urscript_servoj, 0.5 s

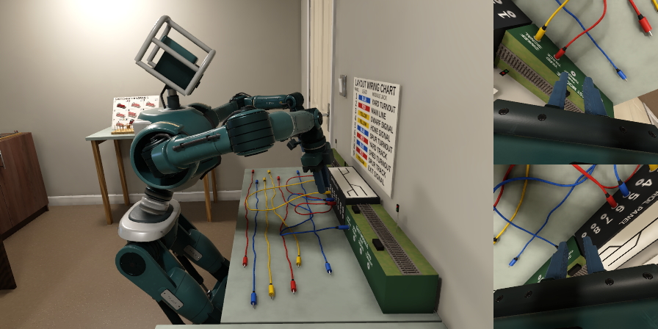R joints 112 37 -106 104 -84 75 -82, 487 -125 144, 23 7 -97, 51 84 18, 25. L joints 106 63 -97 104 -87 82 -107, 488 301 146, 23 -7 -97, -51 84 -19, 24. Torso joints 305. Base. Camera 324 -1049 508, -6 95 -30, 100 5 -5
servoj([1.9577, 0.6468, -1.8457, 1.8229, -1.4601, 1.3022, -1.4357]) # right
rq_move(198) # right
servoj([1.8425, 1.1062, -1.6962, 1.8232, -1.5226, 1.4293, -1.8594]) # left
rq_move(198) # left
set_torso([0.305])
set_base([0.000, 0.000, 0.0000])

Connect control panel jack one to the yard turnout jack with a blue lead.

servoj([1.9894, 0.8528, -1.9113, 1.8576, -1.4923, 1.4221, -1.2582]) # right
servoj([1.8440, 1.1581, -1.7252, 1.7985, -1.5970, 1.5226, -1.5806]) # left
set_torso([0.306])
